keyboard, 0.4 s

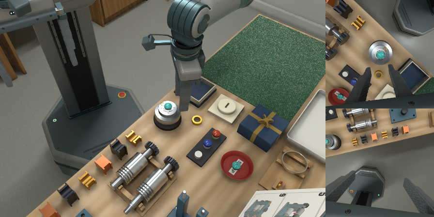R -260 430 451, 0 100 0, -89 0 -47, 128. L 53 599 510, 0 100 0, -16 0 99, 46. Base. Camera 698, 0 78 62, 100 0 0

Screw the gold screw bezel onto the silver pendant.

L> d34 f51 s2
